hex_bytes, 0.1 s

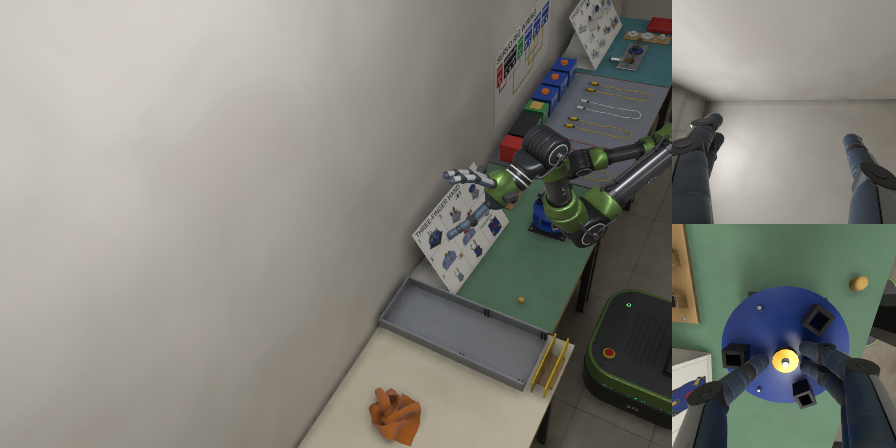R 499 1677 1523, 0 100 1, 91 0 -41, 33, tips 0 -25 146, 12 25 146, -12 25 147. L 69 898 847, -92 -12 -38, -6 98 -17, 126, tips 0 75 145, 12 -74 147, -12 -74 146. Base. Camera 2592, -15 72 68, 98 20 0

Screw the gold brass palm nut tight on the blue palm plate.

800800800800800800C2E8008257FF8008008008007EA808800800800800800800000800800800800800800800800800800800800
